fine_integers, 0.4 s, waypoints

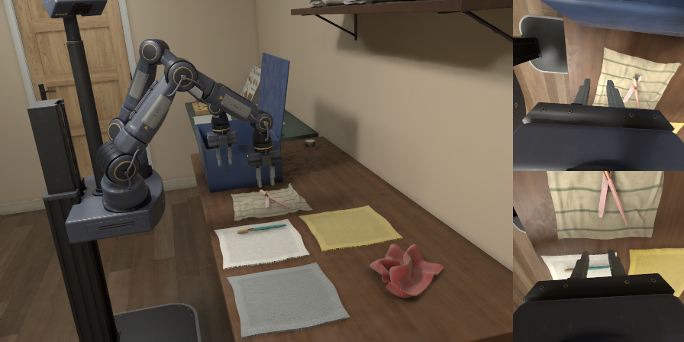R 542 -155 133, 0 0 -100, 100 1 0, 36. L 427 54 162, 0 0 -100, 100 0 0, 30. Base. Camera 247 -1635 711, 17 93 -33, 98 -20 -8
54181,-15502,13257,-22125,-22297,17,3563,42658,5436,16232,22145,22215,2,3018,0,0,0

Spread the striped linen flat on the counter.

55788,-13929,12166,-20626,-23437,-291,2963,43883,6241,12797,22053,22317,-5,2218,-3,3,0
